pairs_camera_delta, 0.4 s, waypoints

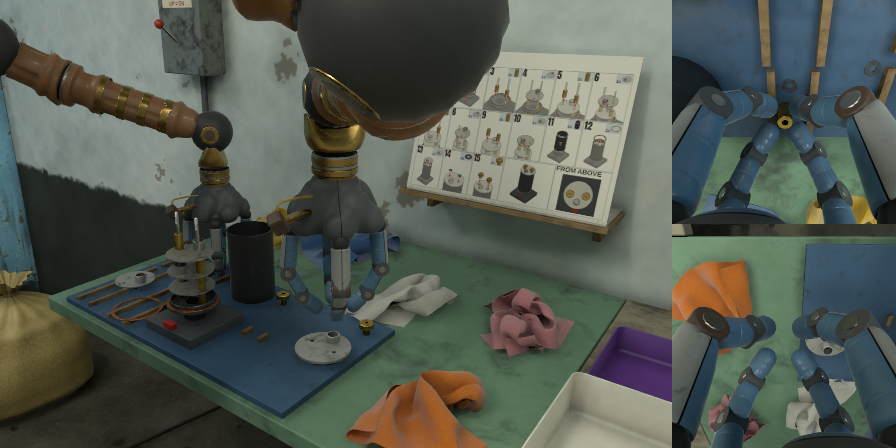R -2 106 811, 0 94 34, -13 -33 93, 30, tips 0 -25 179, 24 0 179, -1 25 179, -25 0 179. L -245 85 1241, -1 94 33, -99 4 -12, 22, tips 0 20 178, 22 0 177, 0 -21 177, -20 0 178. Base. Camera 540, 0 -94 -33

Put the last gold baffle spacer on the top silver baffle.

R: position x=+0 y=+0 z=+0 thumb thumb_x=+0 thumb_y=+0 thumb_z=+0 index index_x=+0 index_y=+0 index_z=+0 middle middle_x=+0 middle_y=+1 middle_z=+0 ring ring_x=+0 ring_y=+0 ring_z=+0 | L: position x=+1 y=+4 z=+2 rotation rx=+0.2 ry=+0.1 rz=-0.2 grip=+4 thumb thumb_x=+0 thumb_y=+2 thumb_z=+2 index index_x=+1 index_y=+0 index_z=+2 middle middle_x=+0 middle_y=-2 middle_z=+2 ring ring_x=-3 ring_y=+0 ring_z=+2 | base forward=+0 left=+0 turn_left=+0.0
